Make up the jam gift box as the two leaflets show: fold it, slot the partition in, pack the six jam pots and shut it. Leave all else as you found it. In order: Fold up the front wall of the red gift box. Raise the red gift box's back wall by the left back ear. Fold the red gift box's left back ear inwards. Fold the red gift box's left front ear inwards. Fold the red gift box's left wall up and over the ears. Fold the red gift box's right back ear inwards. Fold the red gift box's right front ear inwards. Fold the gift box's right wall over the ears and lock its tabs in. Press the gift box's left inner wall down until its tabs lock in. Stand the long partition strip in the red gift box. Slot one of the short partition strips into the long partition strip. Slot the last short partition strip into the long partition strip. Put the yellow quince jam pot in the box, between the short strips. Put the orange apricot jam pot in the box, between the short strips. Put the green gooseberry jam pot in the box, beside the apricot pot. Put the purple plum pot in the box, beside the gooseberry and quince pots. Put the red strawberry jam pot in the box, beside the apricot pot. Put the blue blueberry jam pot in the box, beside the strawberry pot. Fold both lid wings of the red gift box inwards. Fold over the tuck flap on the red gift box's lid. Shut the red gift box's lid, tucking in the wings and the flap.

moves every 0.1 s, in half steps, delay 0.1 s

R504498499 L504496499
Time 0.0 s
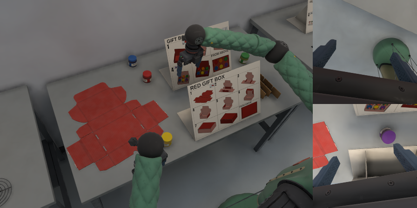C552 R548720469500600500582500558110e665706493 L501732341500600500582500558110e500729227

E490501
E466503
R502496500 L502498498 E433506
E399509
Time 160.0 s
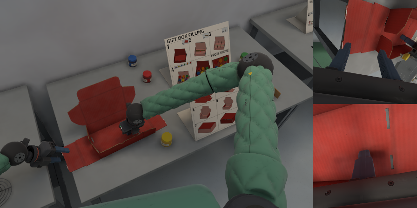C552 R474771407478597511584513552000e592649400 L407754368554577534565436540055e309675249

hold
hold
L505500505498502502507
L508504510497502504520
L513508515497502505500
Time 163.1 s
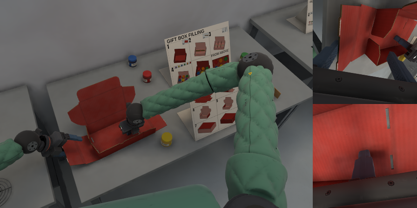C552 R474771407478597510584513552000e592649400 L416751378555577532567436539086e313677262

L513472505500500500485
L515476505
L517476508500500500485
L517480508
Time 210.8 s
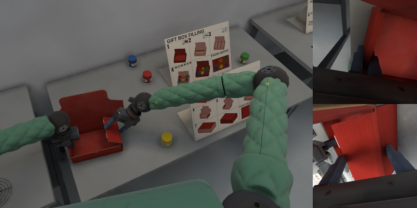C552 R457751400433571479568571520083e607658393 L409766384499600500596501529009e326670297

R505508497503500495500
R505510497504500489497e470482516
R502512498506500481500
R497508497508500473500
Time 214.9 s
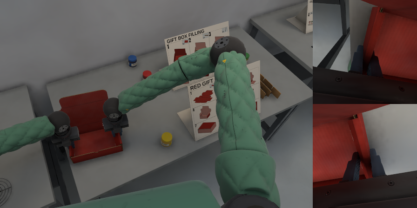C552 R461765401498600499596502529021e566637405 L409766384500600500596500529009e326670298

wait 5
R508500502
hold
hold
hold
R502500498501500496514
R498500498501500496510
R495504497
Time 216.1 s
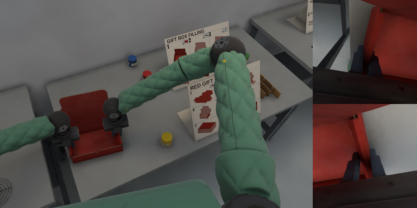C552 R461765401498600499596502529021e566637406 L409766384500600500596500529009e326670298

R493508494501500496509
R495512495
R498514498
R500516498e482514500
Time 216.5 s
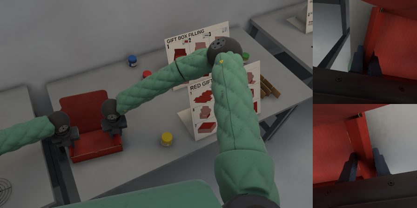C552 R460767400500600499596500529034e563639406 L409766384500600500596500529009e326670298

R500516500 Le508508510
R500512498e487514501
R503508496500500500490
R504492501502500500493
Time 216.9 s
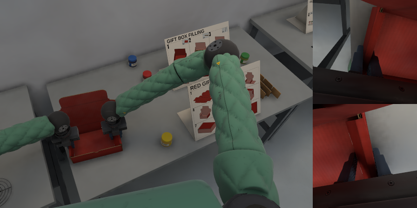C552 R460770400500600499596500529034e561640406 L408766384500600500596500529009e325671297

R508494502500500500490
R508496502500500500490
R510496502500500500490
R510496500500500498490
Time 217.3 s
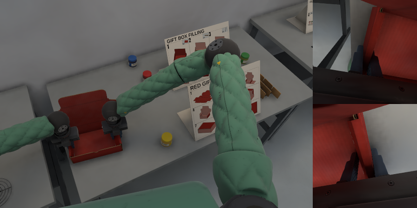C552 R460770401499600499596501529025e563640406 L408766384500600500596500529009e325671297

R512496501500500498490
R512496502500500498490
R510496502503500496490
R508496502503500496492
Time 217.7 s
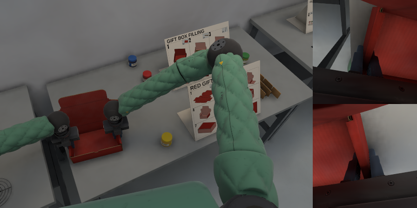C552 R462769401499600499596501529015e564639406 L408766384500600500596500529009e325671297

R506496499500500498493
R504498499500500500494
R502498498500500500495
R502496498500500498495
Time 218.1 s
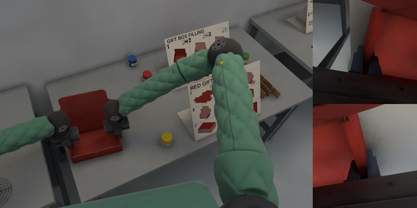C552 R462769401499600500596501529010e565639406 L408766384500600500596500529009e325671297

R502496498500500500495
hold
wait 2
R500492498500500502500 L501498496
R500488498 L501492496500500500500
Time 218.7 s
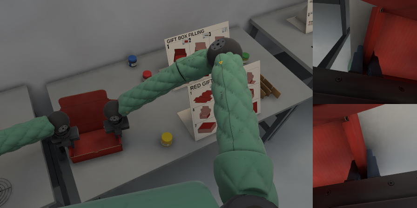C552 R463769401501600500596499529009e564639406 L408766384500600500596500529009e325671297

R504486501500498502500 L505488497
R509486504500496502500 L513486497500498502500
R518486510500494502500e521512498 L523488497500494502500
R524488513500494502500e531522496 L529490498500492502500
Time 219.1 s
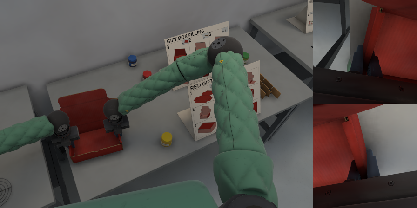C552 R464767402501600500595499531009e567638405 L410764384500600500595500531009e326671298

R529492516500492502500e542532495 L535494499500492502500e521510527
R532492521500490502500 L541496500500490502500
R537492526500486502500 L549494500500486502500
R544500524498484502500 L556504496500484500500
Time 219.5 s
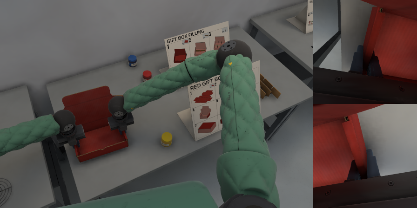C552 R470766407501600500592499539009e575640404 L418763384500600500592500539009e329673302

R543494528500484502500 L560500498500484500500
R543494528500484502500 L560500498500484502500e536516542
R538500524499486504500 L556504497500486502500
R533502519499488504500 L547506500500488502500
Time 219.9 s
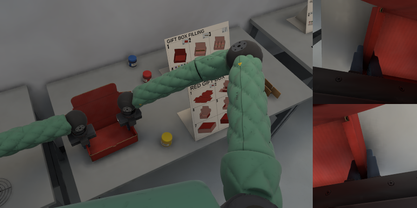C552 R479766413501600500587499550009e583639403 L430764384500600500587499550009e335676309

R528504514498490502500 L539510498500490502500
R520506510498492502500 L529510498500492500500
R513506507e507524497 L521512496500494500500
R509504504497496503500e509532498 L515510497500496502500
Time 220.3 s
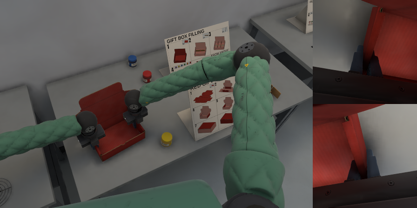C552 R485768417501600500583499556009e587641402 L438766384501600500583499556009e339679312

Re509534498 L509506498
R501500496e507538497
R498494498 Le507502506
R497500495500500500514e496522501 L499504496500500500514
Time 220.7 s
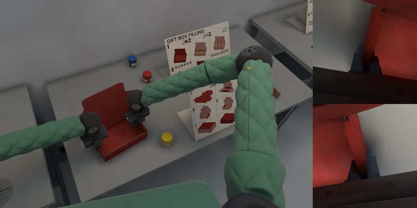C552 R486769417500600500582500557009e591644401 L440766384500600500582500557009e340680314

R497496495500500500513 L499504496500500500513e507502506
hold
L500500500
R501502496500500500515 L498500498500500500515
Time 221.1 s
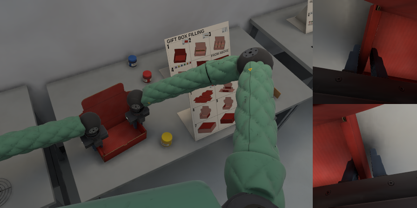C552 R486769417500600500582500557022e590644401 L440767384500600500582500557022e340680314

hold
L498496498
hold
hold
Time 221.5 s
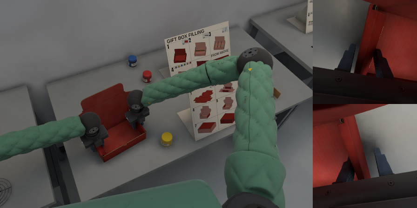C552 R486769417500600500582500557037e590644401 L440767384500600500582500557037e340680314

hold
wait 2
R497496495500500500496 L500500498500500500505
R495496495500500500487 L502504498
R493494494 L502506498
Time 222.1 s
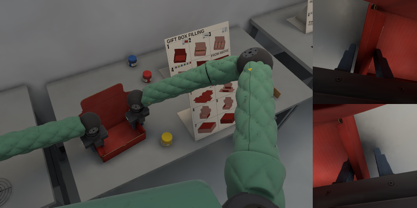C552 R485769417500600500582500557037e590644401 L440768384500600500582500557037e340680314

R493494494500500498483 L500504498500500500495
R495494495
R497494495500500500493 L497500495500500500484
L495498495
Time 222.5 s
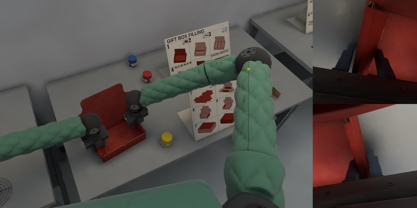C552 R484769416501600500582500557010e589644401 L440769384500600500582500557042e341681314

R499496496500500500495 L495496495500500500477
R498496498500500500495 L495496495
R499496496500500500495 L495496495502500500490
L495498495
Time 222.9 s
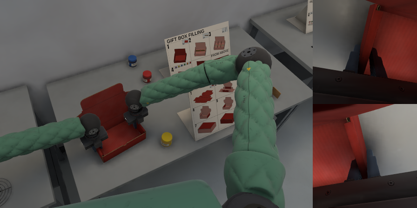C552 R484769416501600500582500557009e589644401 L439769383500600500582500557013e339680313

R497496495 L497496495500500500494
L497496495500500500494
L496496497
L498498498
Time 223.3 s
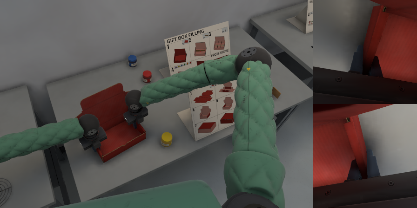C552 R484768416500600499582500557009e589644401 L438769383500600500582500557009e339680312

hold
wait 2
R500500498 L500500498
R498504498 L500502498
R498504498 L500504498
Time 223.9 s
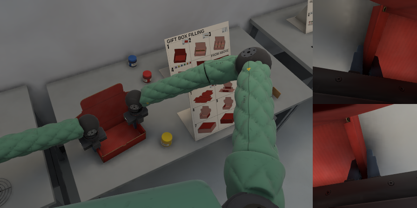C552 R484769416500600500582500557009e589644401 L438769383499600500582500557009e339680312

R498508498 L500506498
R498510498 L500510498
R498514498 L500512498
R498514498500498500500
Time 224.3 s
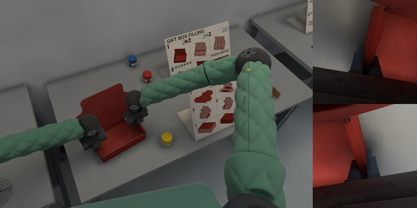C552 R484769416500600500582500557009e589645401 L438769383499600500582500557009e339681312

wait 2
L500514498
L500516498
L501518496
L501520496
L501520496
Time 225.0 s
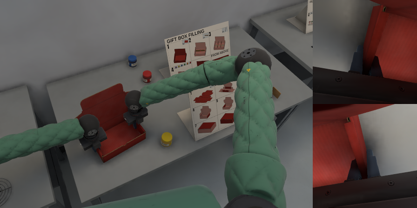C552 R484769416501600500582499557009e588645401 L438769383499600500582500557009e339681312

hold
L500518498
hold
hold
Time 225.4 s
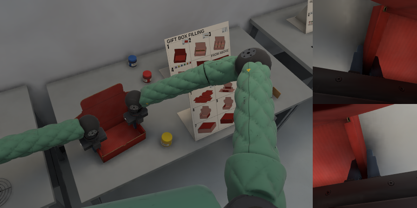C552 R484769416501600500582499557009e588645401 L438770383499600500582501557009e340681312

hold
R498516498
R498518498
R498520498
R498522498
hold
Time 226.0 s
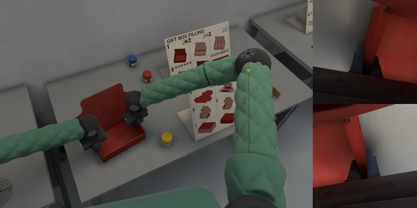C552 R484769416500600501582500557010e588645401 L438770383499600500582500557009e340681312

hold
R501514496 L501514496
R500512498 L501512496
R500510498 L499510496
R502508498498500500514 L499508496500500498514
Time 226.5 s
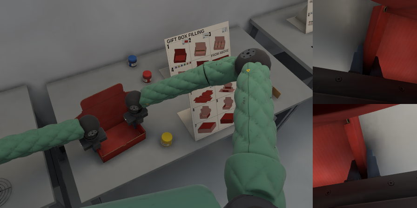C552 R484770416500600500582500557009e589645401 L438770383499600500582500557009e339681312

R500506498498500500506 L499506496500500500507
hold
hold
hold
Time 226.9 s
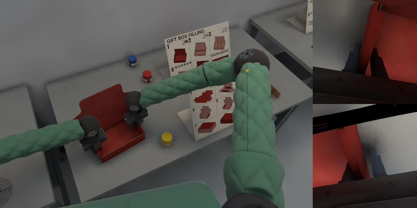C552 R484771417500600499582500557016e589646401 L438771383499600500582500557016e339682312

hold
R501496496502500500509 L501498496500500500508
R500496498 L498498498
R500496498500500500518 L498494498500500500517
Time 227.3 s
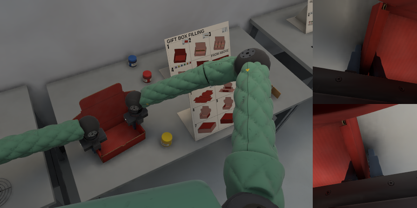C552 R484770416500600500582500557015e589646401 L438771382499600500582500557017e339682312

R500490498 L498490498
R500486498 L500486498
R501482496 L500484498
R499482496 L500482498
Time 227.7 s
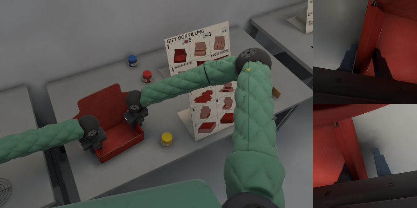C552 R484769416500600500582500557034e590644401 L438769383499600500582500557033e339681312

R499488496
R498494498 L498494498
L498498498
Le505498507
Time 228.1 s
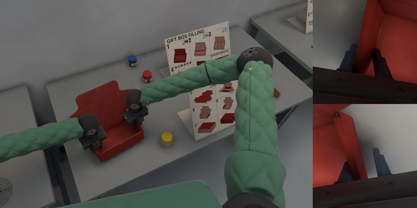C552 R484767416500600500582500557034e590644401 L438767382499600500582500557033e339680312

R500498498
hold
hold
hold
R498500498500500498497 L498502498
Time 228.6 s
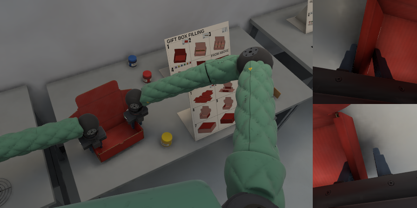C552 R484767416500600500582500557034e590644401 L438767382499600500582500557033e338679312

R497500495500500498491 L498506498
R495500495 L498508498
R495500495500500500492 L498508498
R495500495 L500506498
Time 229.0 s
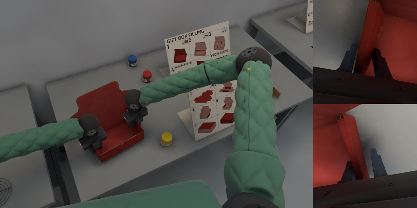C552 R483767416501600500582500557017e589644401 L438769383499600500582500557033e339680312

R495498495500500500491 L500502498
R495498495
R495500493
hold
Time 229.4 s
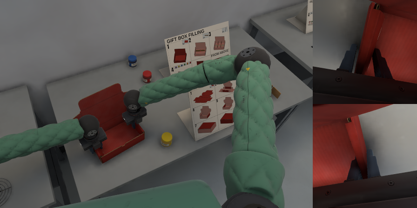C552 R482768415500600499582500557010e588645401 L438770383499600500582500557033e339681312

hold
R500498498500500500495
R500498498500500500495
R500498498500500500495
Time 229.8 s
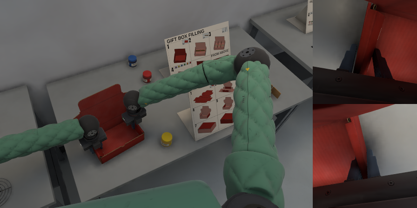C552 R482768415500600500582500557009e588645401 L438770383499600500582500557033e339681312

hold
R500500498 L498498498500500500504
L498498498502500500500
L498496498505500503500
R502500498 L500496500509500506497
L500496500512500509500
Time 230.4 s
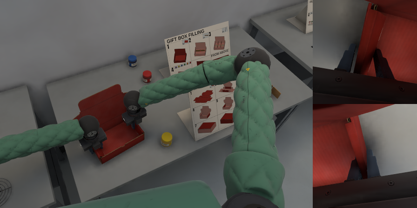C552 R482768415500600500582500557009e589645401 L438770383498600503582500557037e339681312

L498494500516500512500
L498494500519500514500
L496492501523500517500e508496512
L496492501527500518500
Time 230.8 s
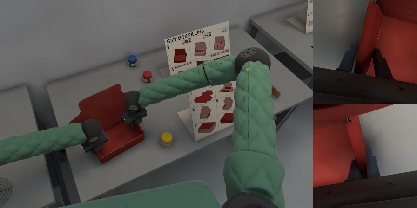C552 R482768415499600500582500557009e589645401 L438769383489598515582500557034e340680313

L496490501527500518500
L498492500527500518500
L498490502523500517500e514502513
L498490500521500515500
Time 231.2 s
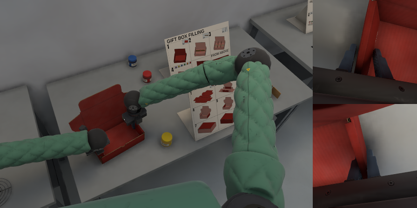C552 R482768415499600500582500557009e589645401 L437768384476591534582500557034e341680315

L498492502518500512500
L496496497514498511500
L498494500511500508500
L498496498509500506491e508498510
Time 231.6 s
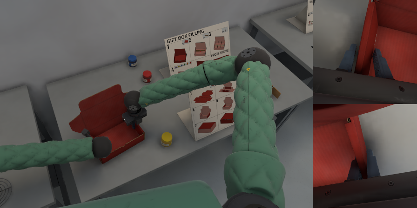C552 R482768415499600500582500557009e589645401 L437766384468584545582500557034e343681316

hold
L495498495502500500487
L493500492
R499500496 L493500494500500500490
